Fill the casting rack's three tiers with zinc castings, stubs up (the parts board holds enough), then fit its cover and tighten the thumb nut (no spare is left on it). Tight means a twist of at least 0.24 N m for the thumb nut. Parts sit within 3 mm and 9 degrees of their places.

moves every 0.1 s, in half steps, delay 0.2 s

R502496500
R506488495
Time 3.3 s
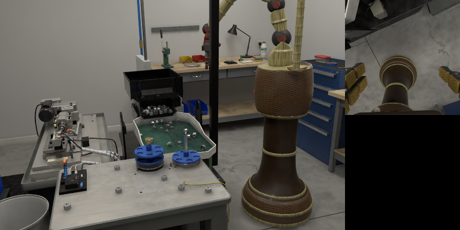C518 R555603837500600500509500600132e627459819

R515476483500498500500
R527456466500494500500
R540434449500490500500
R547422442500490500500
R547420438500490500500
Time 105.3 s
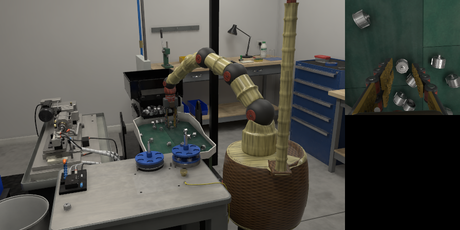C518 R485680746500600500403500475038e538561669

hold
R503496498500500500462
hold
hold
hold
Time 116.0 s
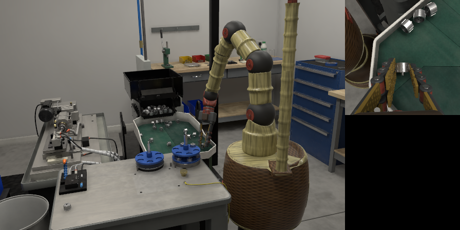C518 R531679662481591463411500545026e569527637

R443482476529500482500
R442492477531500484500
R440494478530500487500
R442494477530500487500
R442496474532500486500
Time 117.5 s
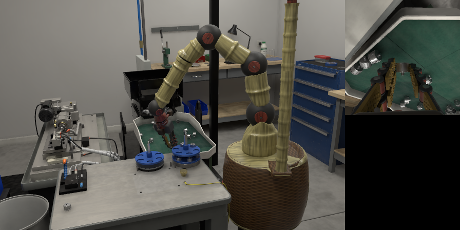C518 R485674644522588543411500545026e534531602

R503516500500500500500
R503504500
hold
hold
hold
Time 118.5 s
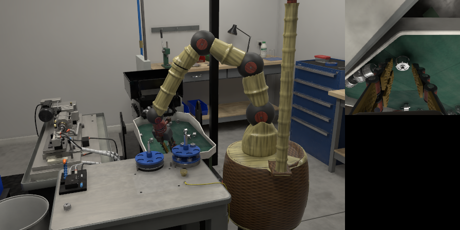C518 R484681643522588543411500545038e529535602

R500498500469500516500
R502500499469500516500
R502498499468500517500
R500498500469500516500
R501500502474500512500
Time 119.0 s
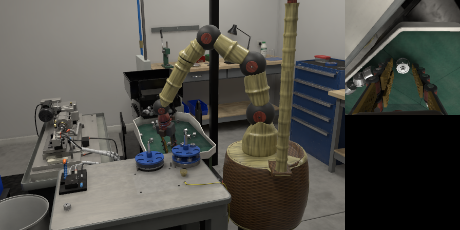C518 R484682643510597520411500545038e536530609

R500500500482498509500
R500498500491498505500
R502496499497500502500
hold
hold
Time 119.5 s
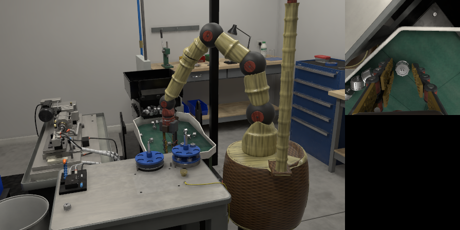C518 R484682643500600500410500544038e540529616

hold
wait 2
R503496498
hold
hold
R502498499
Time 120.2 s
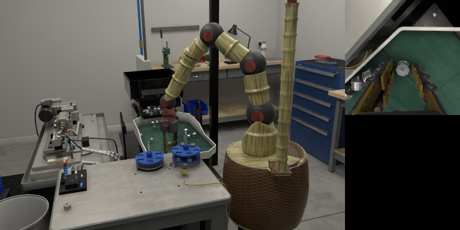C518 R484682643500600500410500544038e540529616

hold
R502498499500500500462
R502496499
hold
hold
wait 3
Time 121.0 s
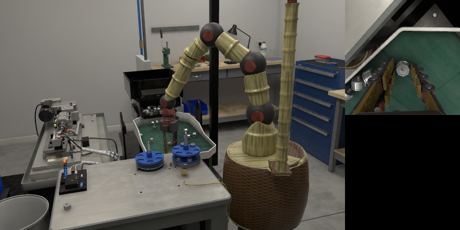C518 R484682643500600500410500544030e540528616

hold
hold
hold
R502480499
R502458499
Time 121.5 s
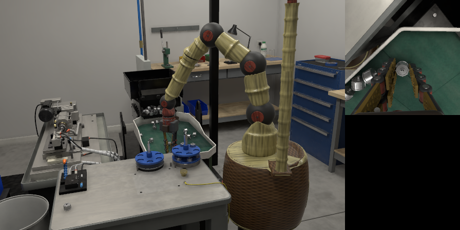C518 R484682643500600500410500544026e540528616

R502426499
R503404498
R506394485
R512398470
R519406453499502498500
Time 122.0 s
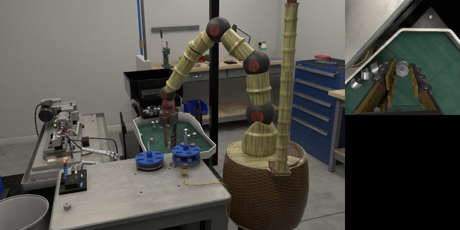C518 R484668643499600500410499544026e549522612

R524414439
R528424428499502498500
R530430421499504498500
R534436416
R532440414497502500500
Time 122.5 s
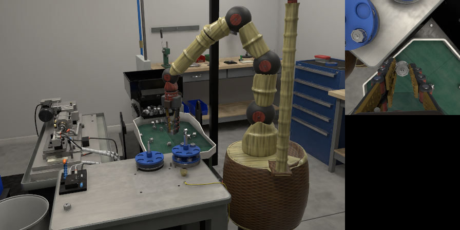C518 R490644630499600501411499546026e568512599

R534442413497504500500
R535444415
R535446415499502498500
R535454415498502497500
R534468416496504498500
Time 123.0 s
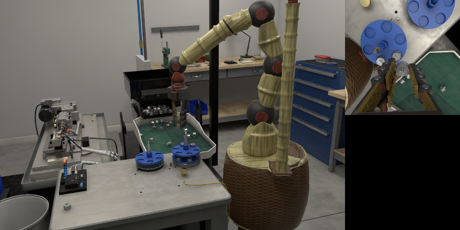C518 R499628606499600501413498549026e589508591

R532490420
R525522438497502500500
R518552458
R510568480
R505572494
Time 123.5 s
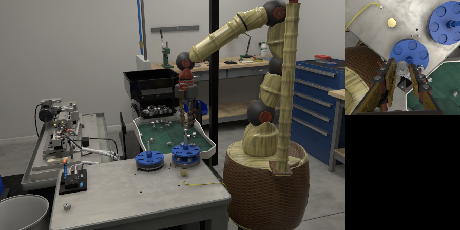C518 R507624585499600501414499551026e600508591

R503574500
R503570500
R504558502
R504542502
R503520500
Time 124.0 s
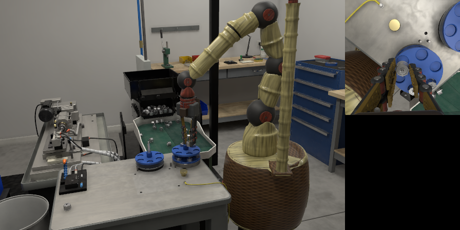C518 R508644582500600500414500551026e589509590

hold
R501496502
hold
hold
hold
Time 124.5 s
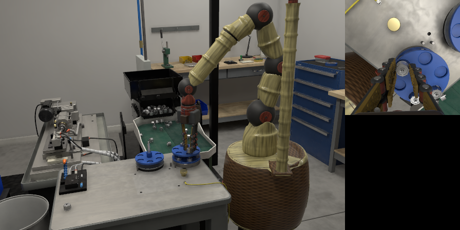C518 R508650582500600500414500551026e585510590

R502498503
R501498504
hold
hold
hold
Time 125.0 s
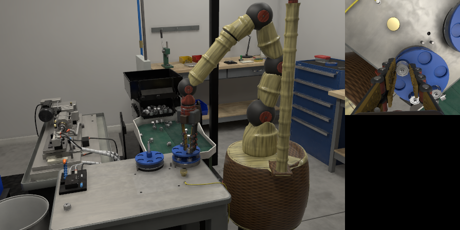C518 R508650582500600500414500551026e585510590

R501506502
R501514502
R501518502
R502516503500500500510
R504508502500500500509
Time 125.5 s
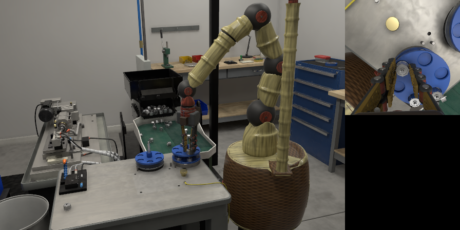C518 R508652582500600500414500551026e583510590

hold
hold
hold
hold
hold
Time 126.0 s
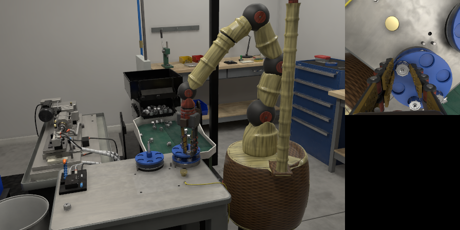C518 R508654582500600501414500551034e581511590

hold
R502484503
R501462502
R503432500
R504408502
R502396509500502500500
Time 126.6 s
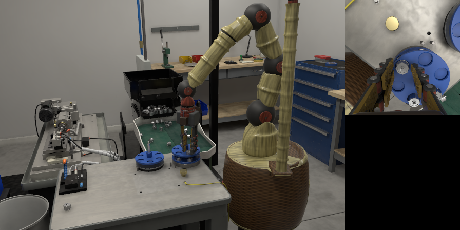C518 R508650582500600500414500551035e584510590

R495398519500504497503
R487422548502510493500
R477452576504516489500
R474486594505520486500
R473512599506522485500
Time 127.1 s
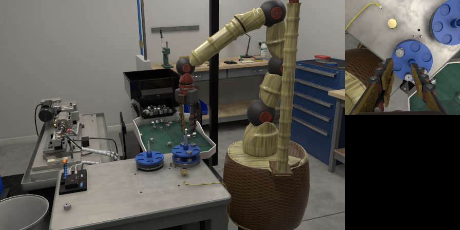C518 R507626587501600501416500554035e597507591

R474528601507522487500
R474536598509522488500
R476538597510520490500
R476538597511520491500
R476538597511520491500
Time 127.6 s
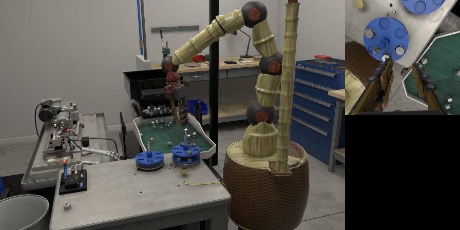C518 R498629613514599503429508570038e578508593

R476538597510520490500
R475538595511520489500
R475538595513520490500
R475538595514518492500
R476538597514518492500
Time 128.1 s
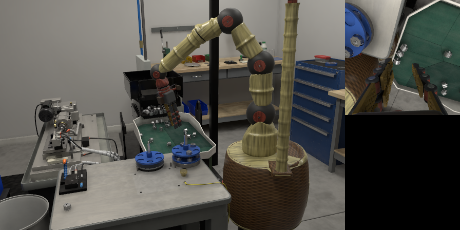C518 R491640638525597507444509582038e556515604

R476540594513518490500
R477542591513518490500
R479550584512518493500
R482558572511514494500
R488568550509508495500
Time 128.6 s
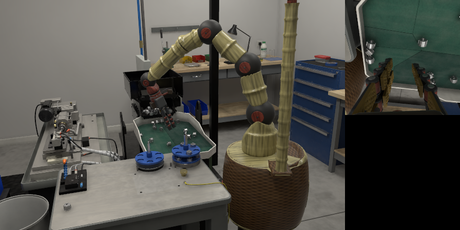C518 R483651664536593511460504592038e536527618

R495574526507504500500
R499562508506502501500
R503544500
R502522499
hold
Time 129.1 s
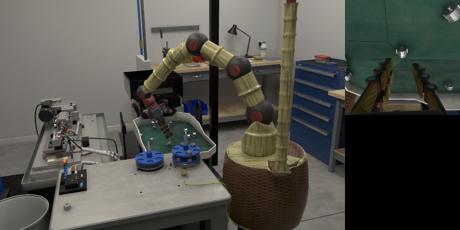C518 R480669676540591513468501595038e524540627

hold
hold
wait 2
R502496496
R504496495
hold
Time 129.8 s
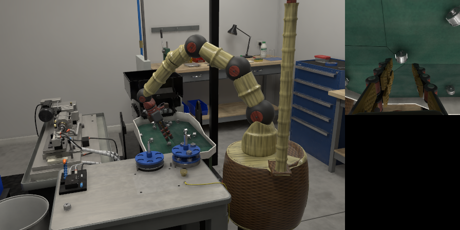C518 R480672676540591514468500595038e523541628

hold
hold
R500506497
R500518497500498500500
R500530497500496500500
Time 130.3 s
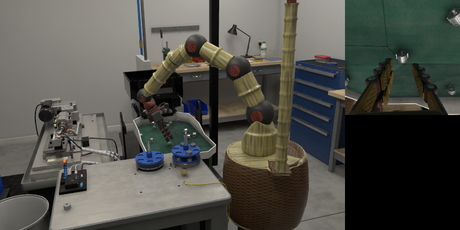C518 R480672675540591514468500595038e523541628

R502534499
R502530499500498500500
R502522499500498500500
R500510497
hold
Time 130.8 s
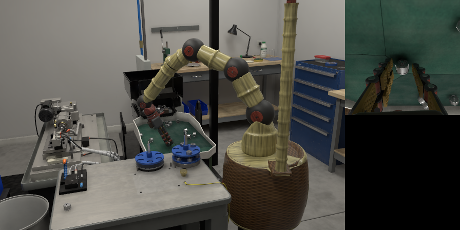C518 R479681675540590514466500594038e520546629

hold
R502496499501500502462
hold
hold
hold
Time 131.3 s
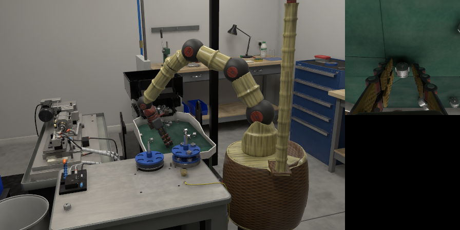C518 R479682675539591515465499594038e520546629

hold
hold
hold
hold
hold
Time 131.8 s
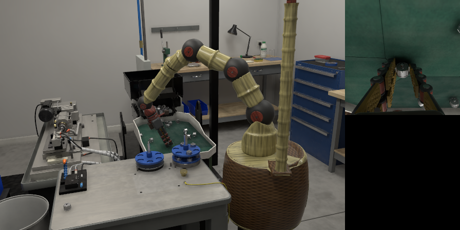C518 R479682675539591515465499594027e520546629

hold
R503492498498500507500
R503488498494500515500
R503488498491500525500
R503492498488500530500
